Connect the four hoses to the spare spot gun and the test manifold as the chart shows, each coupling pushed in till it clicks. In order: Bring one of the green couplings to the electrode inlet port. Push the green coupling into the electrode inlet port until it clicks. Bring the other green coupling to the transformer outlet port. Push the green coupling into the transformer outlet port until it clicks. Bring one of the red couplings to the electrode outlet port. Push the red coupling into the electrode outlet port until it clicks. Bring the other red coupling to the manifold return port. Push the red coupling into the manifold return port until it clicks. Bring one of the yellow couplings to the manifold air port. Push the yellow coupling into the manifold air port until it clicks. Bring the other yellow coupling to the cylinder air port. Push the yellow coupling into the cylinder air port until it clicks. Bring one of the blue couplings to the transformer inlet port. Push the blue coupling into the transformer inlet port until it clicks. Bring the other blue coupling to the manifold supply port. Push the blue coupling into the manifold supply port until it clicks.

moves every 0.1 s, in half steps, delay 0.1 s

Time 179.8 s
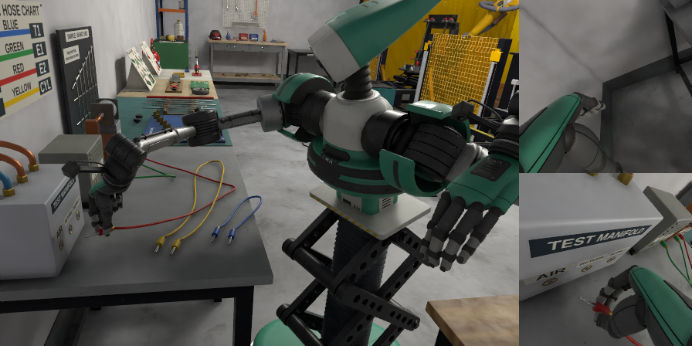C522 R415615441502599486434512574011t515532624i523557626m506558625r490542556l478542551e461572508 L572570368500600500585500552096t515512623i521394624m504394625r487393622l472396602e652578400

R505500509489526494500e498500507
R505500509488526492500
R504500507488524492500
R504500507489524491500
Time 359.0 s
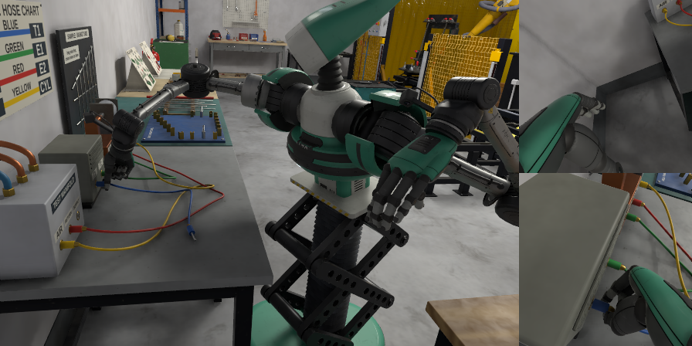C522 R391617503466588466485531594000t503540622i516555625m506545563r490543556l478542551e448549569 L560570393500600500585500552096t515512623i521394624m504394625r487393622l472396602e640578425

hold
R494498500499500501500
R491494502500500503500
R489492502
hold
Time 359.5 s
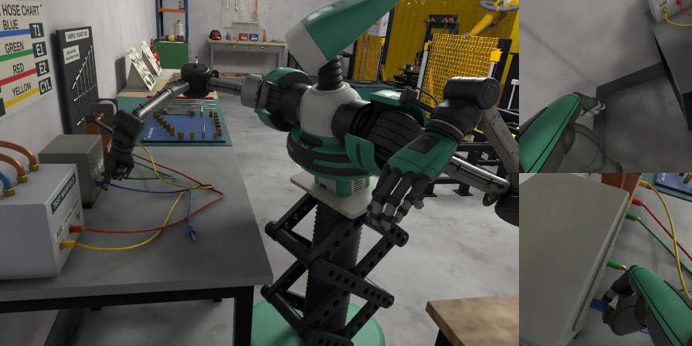C522 R391617503466588466485531594000t504540622i516554625m506545563r490543556l478542551e448549569 L560570393500600500585500552096t515512623i521394624m504394625r487393622l472396602e640578425

hold
R493492501t513521492i505477489m500500501
R496492501t512511497i502488495m500498503r500498504l500499501
Rt510494502i499505500m500500506r500496506l501499504
Rt510489502i499510500m500499506r500499505l501498505
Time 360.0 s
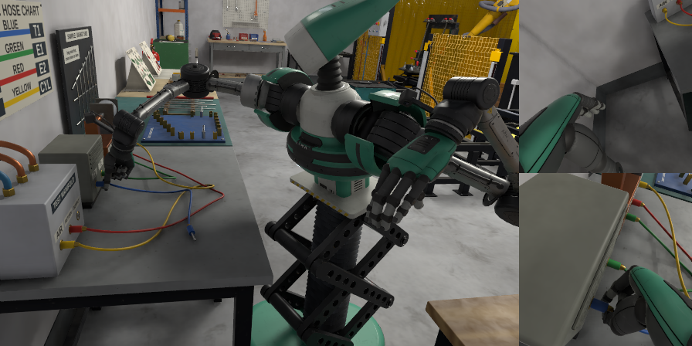C522 R391617504466587466485531594000t505540622i516555625m507544564r490542557l478542551e448549569 L560570393500600500585500552096t515512623i521394624m504394625r487393622l472396602e640578425

R496492501t512489502i499511500r500500503
R499496501t508493501i499508500m500500502r500500502
Rt502498500i499502500m500500502r500500502l500500502
Rt499501500i500499500m500500502r500500502
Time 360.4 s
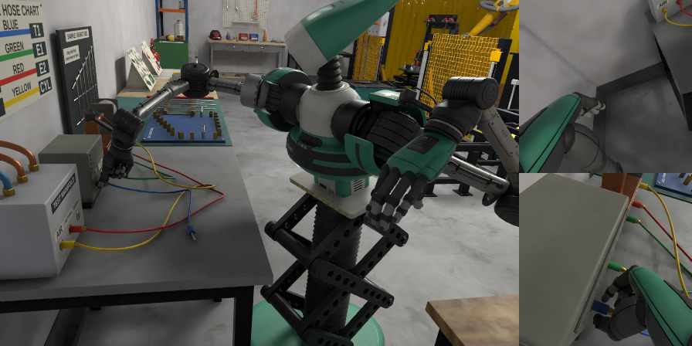C522 R390616504465587466485531594012t516528624i515566625m507543570r490540563l479540556e448549569 L559570393500600500585500552096t515512623i521394624m504394625r487393622l472396602e639578425

Rm500500502r500500502l500500502
Rm500500502r500500502
Rm499500502
Rl500499501
Ri500499500
R506498500t499504499i500497499
R511496504t500501500i500499500
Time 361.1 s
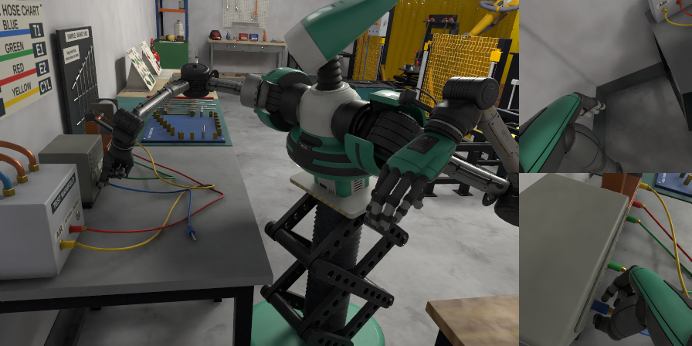C522 R391616504465587466485531594010t516529624i515565625m506543574r490540566l478539559e448549569 L560571393500600500585500552096t515512623i521394624m504394625r487393622l472396602e640578425

R512496505t500504499i500497499r500500499
R511498504t500499501i500501501r500499500
R511498504t500502500i500499500r500499500
R511496504t501508498i501494499m500500498r500500498l501501498
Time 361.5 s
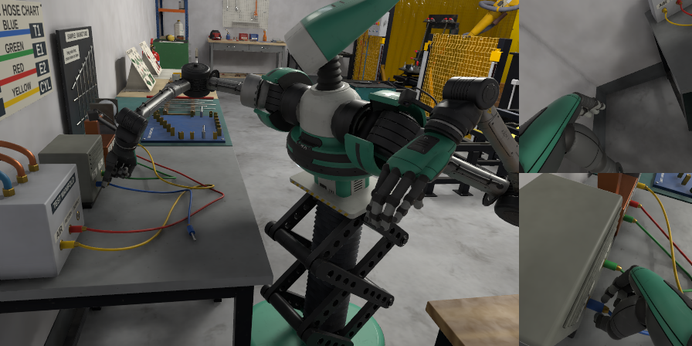C522 R393616504465587465485531594007t515531624i516563625m506543574r490540566l478539560e448549571 L560570393500600500585500552096t515512623i521394624m504394625r487393622l472396602e640578425

R507496502t500499500i499500500m500500501r500501500l501500500
hold
R501500501t499496501i499503501r500500501l500500501
Rt500499500i501496500
